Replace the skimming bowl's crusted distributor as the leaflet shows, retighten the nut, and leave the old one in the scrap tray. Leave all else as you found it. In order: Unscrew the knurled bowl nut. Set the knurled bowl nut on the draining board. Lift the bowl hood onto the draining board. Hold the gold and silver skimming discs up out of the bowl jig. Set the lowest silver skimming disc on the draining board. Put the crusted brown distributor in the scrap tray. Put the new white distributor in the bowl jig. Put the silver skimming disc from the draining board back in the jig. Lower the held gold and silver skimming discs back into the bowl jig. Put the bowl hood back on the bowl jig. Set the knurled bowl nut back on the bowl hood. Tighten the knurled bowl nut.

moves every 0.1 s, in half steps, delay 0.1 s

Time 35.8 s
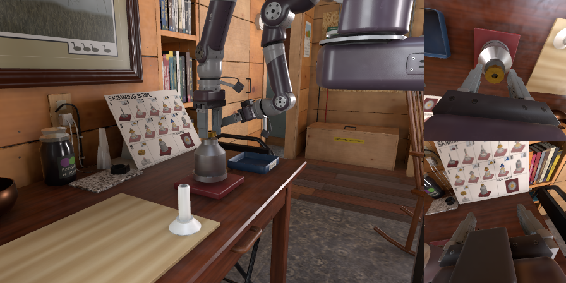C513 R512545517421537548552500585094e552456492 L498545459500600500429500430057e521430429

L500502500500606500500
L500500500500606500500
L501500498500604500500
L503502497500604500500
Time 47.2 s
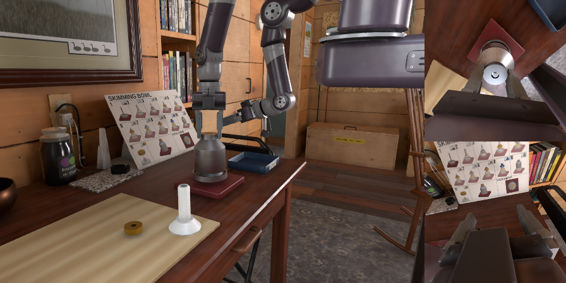C513 R512545517421537548552500585094e552456492 L498543459500600500600500494049e522426429

L503410499
L503412499
L503416497
L501434496
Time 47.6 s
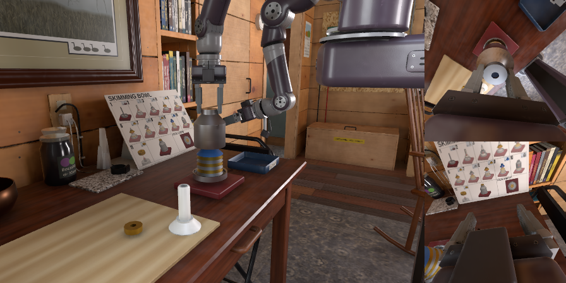C513 R512545517421537548552500585094e552456492 L498524459500600500600500494049e527413423

L501458498
L501480498
hold
hold
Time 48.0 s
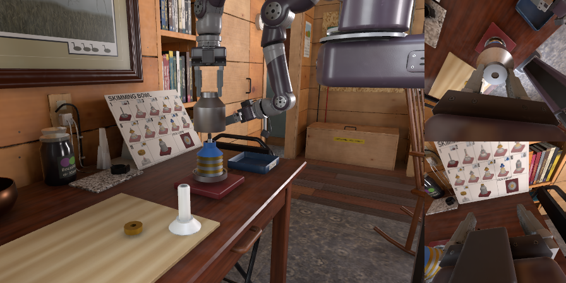C513 R512545517421537548552500585094e552456492 L498516459500600500600500494049e528410421

hold
L497498486
L490496470
L477492442
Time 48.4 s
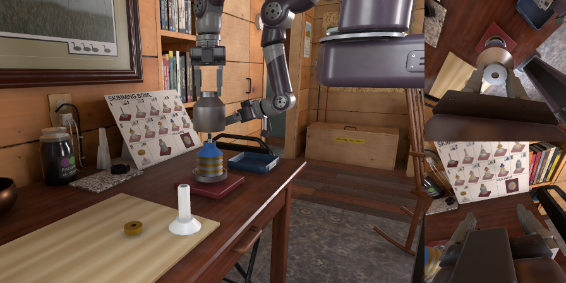C513 R512545517421537548552500585094e552456492 L497516456500600500600500494049e527409419

R500500496 L467490419
R497498486 L460494403
R494494472 L458500396
R487488446 L456510391
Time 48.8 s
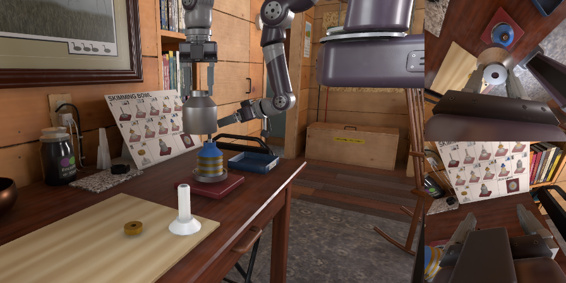C513 R511544515421537548552500585094e551456490 L489515438500600500600500494049e524405409

R480480424 L455518393
R476476405 L458528392
R474474396 L459534394
R474476394 L461540401
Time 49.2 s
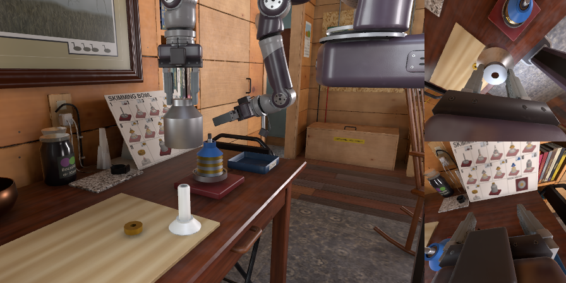C513 R507539496421538548552500585094e545451469 L480520416500600500600500494049e517407398

R474476396 L460546403
R475478398 L459546405
R473486398 L460546403
R474506400 L461548401
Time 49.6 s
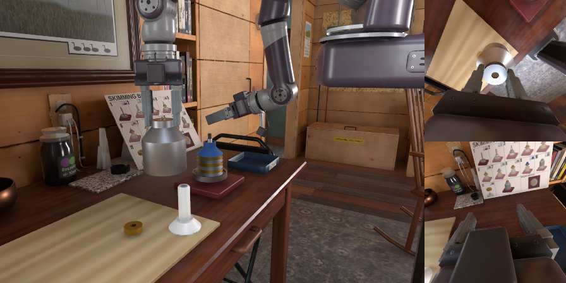C513 R501535474421537549552500585094e545446445 L472530396500600500600500494049e507414388

R476534412 L462548404
R480566435 L463552407
R486590458 L463560411
R494600483 L471574429
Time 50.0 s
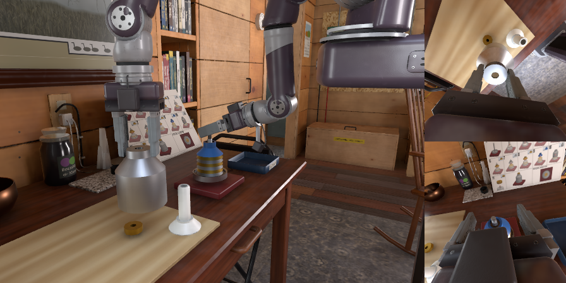C513 R497546460421537549553499585094e545458432 L464541376500600500600500494049e498424376

R500602496 L480586447
R501586503 L490578470499500502500
R503568503 L497564486
R503550503 L500542496
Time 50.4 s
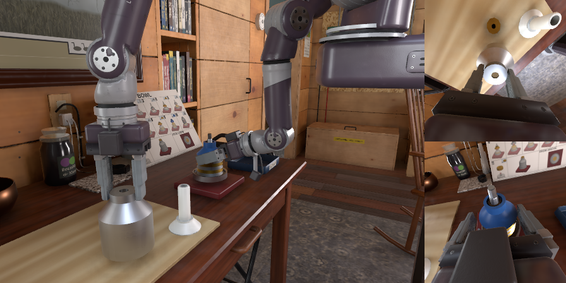C513 R496564459421537549553500585094e546475431 L460557369500600500600500494049e492438371

R503536503 L503526499
R503522503 L502510501
R502512501
R500506500
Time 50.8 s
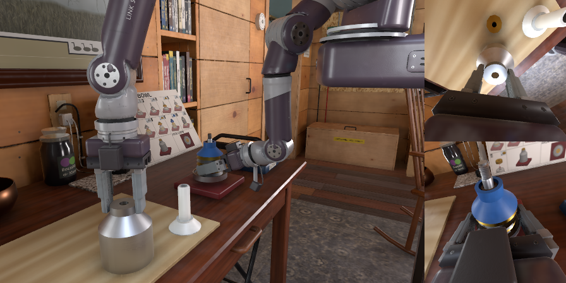C513 R496569459421537549552500585094e546480432 L460559368500600500600500494049e491441371

hold
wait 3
R502502501
R503502503
hold
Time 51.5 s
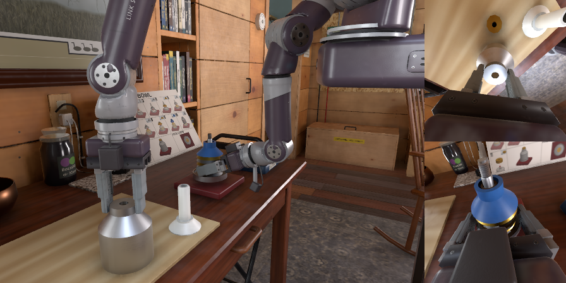C513 R496570460421537548552500585094e546481432 L460559368500600500600500494049e491441371

R501502503
hold
hold
R504502501
R505502504500500500474
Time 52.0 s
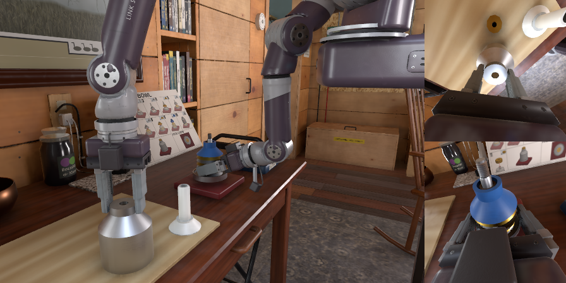C513 R496570460421537548552500585094e546481433 L460559368500600500600500494049e491441371

hold
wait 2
R502500501
R502494501
R502484501
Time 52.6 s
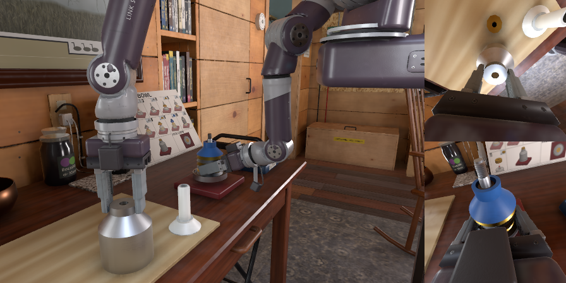C513 R497570460421538548552500585079e546480433 L460559368500600500600500494049e491441371

R502470501
R502458501
R500448500
R500442500
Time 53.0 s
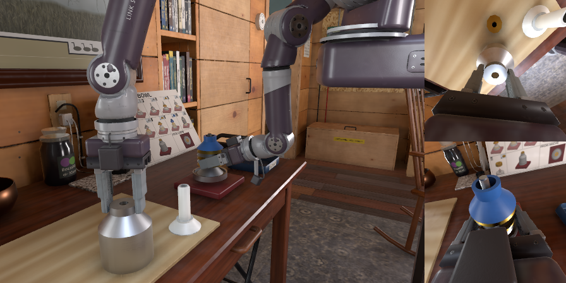C513 R497562460421538548552500585079e545472433 L460559368500600500600500494049e491441371

R500442500
R500440500
R500440500
R500440500
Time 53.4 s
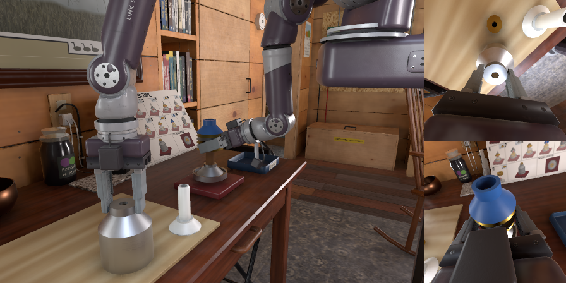C513 R497550460421538548552500585079e545459433 L460559368500600500600500494049e491441371

R499446502
R501450503
R502464501
R502478501
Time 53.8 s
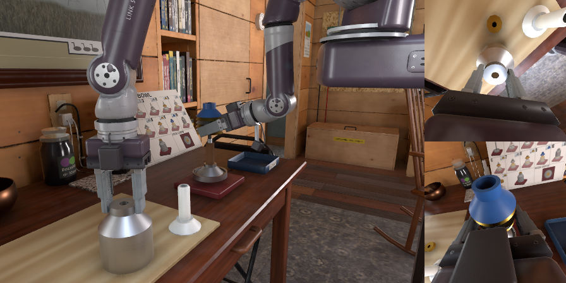C513 R497539460421538548552500585079e546449433 L460559368500600500600500494049e491441371

hold
R500498500
hold
hold
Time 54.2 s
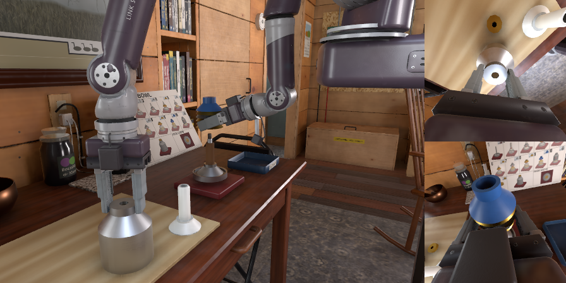C513 R496537460421538549552500585079e546448433 L460559368500600500600500494049e491441371

R505500508 L502506501500500500524
R508500518499498502500 L502504501
R510504536 L502492501
R514506553500496500500 L505474504
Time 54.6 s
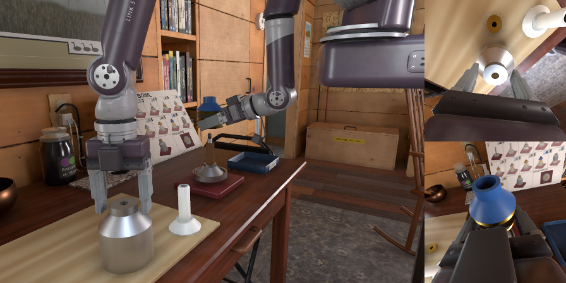C513 R497537462420537548551500586079e546448436 L460560368500600500600500494073e492440371

R520510570500494500500 L511460515504500501500
R524512584502488501500 L518456532508500501500
R522518588501484503500 L531474559513500499500
R522524588499478502500 L541496584520498497496
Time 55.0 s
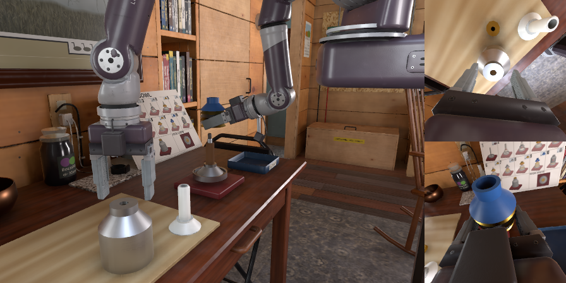C513 R500539478418537543546499589079e544451456 L462552373499600504600501494073e495433373

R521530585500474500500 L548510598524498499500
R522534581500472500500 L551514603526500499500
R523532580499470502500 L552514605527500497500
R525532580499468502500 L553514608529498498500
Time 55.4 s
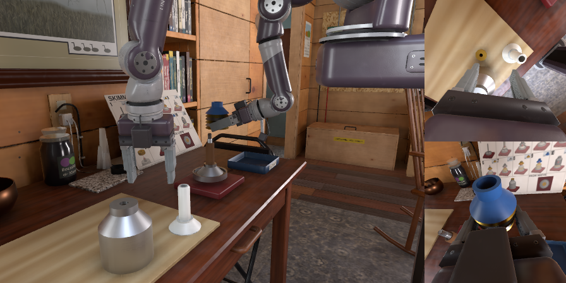C513 R503545495411537527529500596079e550458486 L472554393501598519600500495069e498434381

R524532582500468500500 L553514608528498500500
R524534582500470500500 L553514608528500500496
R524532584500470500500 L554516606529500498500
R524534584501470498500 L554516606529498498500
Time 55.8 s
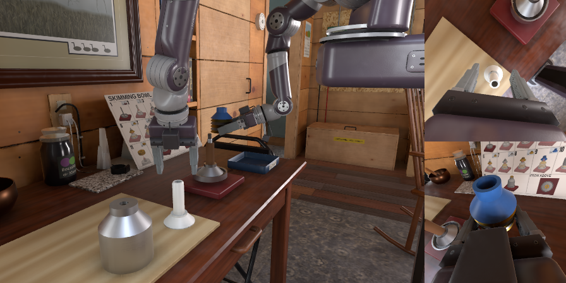C513 R508552512407536506507500600079e565464510 L482556416501593537600500496065e506440390

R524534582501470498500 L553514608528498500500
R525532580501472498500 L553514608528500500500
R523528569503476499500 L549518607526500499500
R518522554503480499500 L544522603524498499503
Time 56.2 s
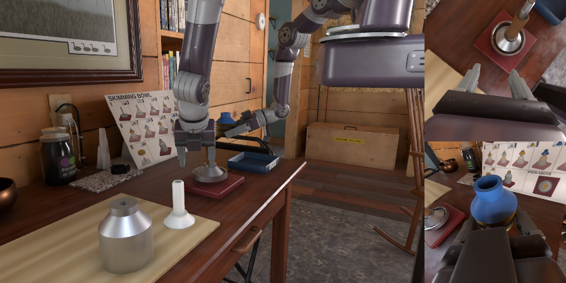C513 R512559529408537486485500599079e576473522 L492559438501585553600500497065e514447399

R512514537500488500500 L533528594518498498500
R507508522500492500500 L521532585513500501497
R503504508 L511526562
L505518538
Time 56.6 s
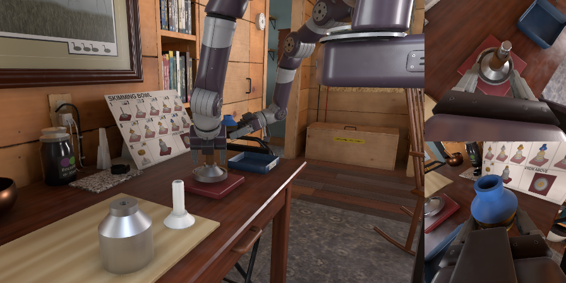C513 R514561536410537478476500597079e579478524 L498565458501579561600500498063e518456408

L501510520
L502506507
hold
L500502500
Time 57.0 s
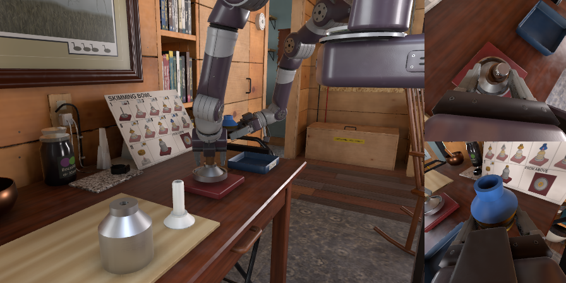C513 R514561536410537478476500597079e579478524 L498567462501579561600500498063e518458410

hold
L501502498
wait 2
R500500496
hold
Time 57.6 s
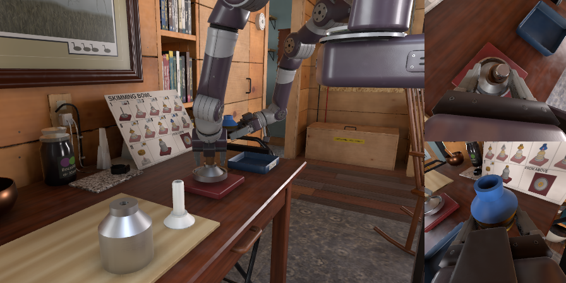C513 R514561536410537478476500597079e579478524 L498567462501579562600500498063e518458410

hold
hold
L499502497
L498500499500500500462
L498500499
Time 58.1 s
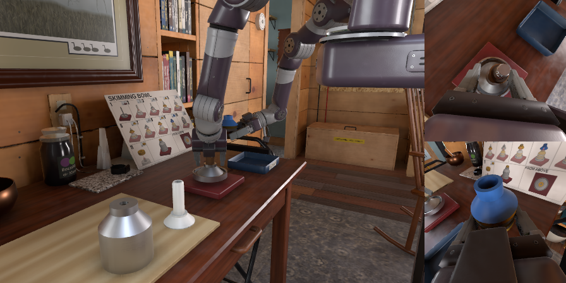C513 R514562536410537478476500597079e579478524 L498567462501579561600500498054e518458410

hold
hold
L499500497
L499490497
L501474498
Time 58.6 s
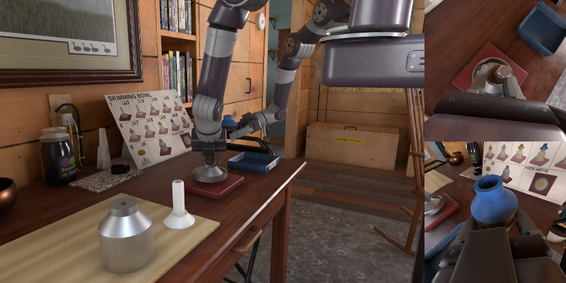C513 R514562536410537478476500597079e579478524 L498566462501579561600500498036e518457410

L503450499
L503430497
L503418497
L503412499
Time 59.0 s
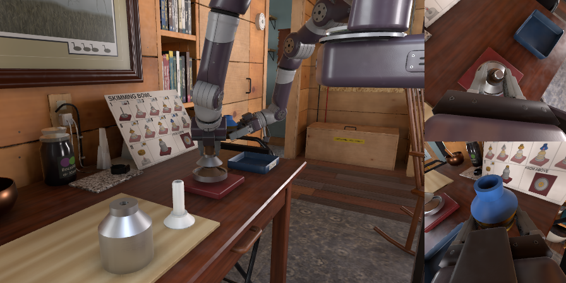C513 R514562536410537478476500597079e579478524 L498554462500579561600501498036e520444408

L503414499
L503420499
L502438501
L502462501
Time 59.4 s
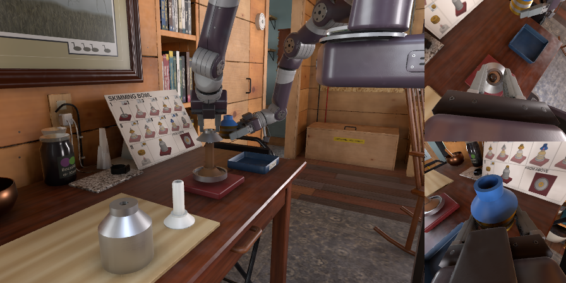C513 R514561536410537478476500597079e579478524 L498537462500579562600501498036e524430406

L501482498
hold
hold
hold
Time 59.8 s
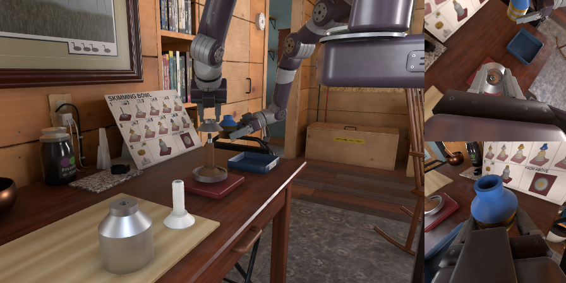C513 R514562536410537478476500597079e579478524 L498533462501579561600500498036e524428406

L493500491
L480500479
L459500463
L441500447
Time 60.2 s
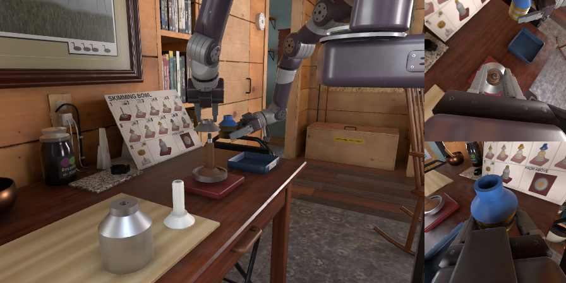C513 R514561536410537478476500597079e579478524 L494533458501579562600500498036e521428403

L426508435
L421518431
L421530431
L423540432
